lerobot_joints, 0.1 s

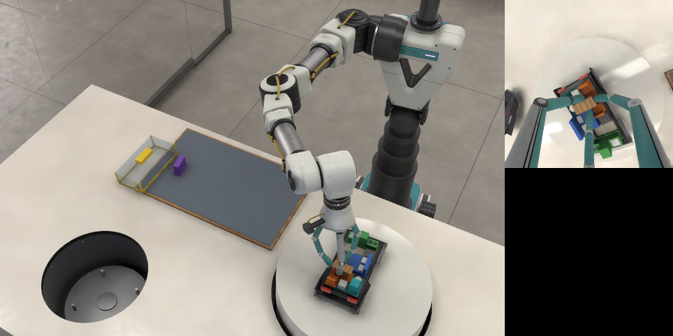R joints 98 18 -77 53 -95 91 10, 732 -23 151, 15 14 -98, -89 -41 -20, 23, tips 0 -17 200, 15 9 199, -16 10 199. Torso joints 298. Base. Camera 1506 116 1374, -61 -28 -75, -39 92 -3
{"j1.pos": 97.5, "j2.pos": 17.8, "j3.pos": -77.3, "j4.pos": 53.4, "j5.pos": -94.6, "j6.pos": 90.7, "j7.pos": 10.3, "grip.pos": 13, "thumb_x.pos": 0.0, "thumb_y.pos": -17.2, "thumb_z.pos": 199.7, "index_x.pos": 15.3, "index_y.pos": 9.3, "index_z.pos": 199.2, "middle_x.pos": -15.8, "middle_y.pos": 10.0, "middle_z.pos": 199.4, "t1.pos": 297.8, "forward.pos": 0.0, "left.pos": 0.0, "turn_left.pos": 0.0}

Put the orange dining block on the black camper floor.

{"j1.pos": 97.2, "j2.pos": 17.9, "j3.pos": -77.4, "j4.pos": 53.6, "j5.pos": -94.7, "j6.pos": 90.4, "j7.pos": 10.4, "grip.pos": 5, "thumb_x.pos": 0.0, "thumb_y.pos": -12.4, "thumb_z.pos": 198.4, "index_x.pos": 10.9, "index_y.pos": 6.3, "index_z.pos": 197.8, "middle_x.pos": -10.6, "middle_y.pos": 5.8, "middle_z.pos": 197.5, "t1.pos": 297.8, "forward.pos": 0.0, "left.pos": 0.0, "turn_left.pos": 0.0}
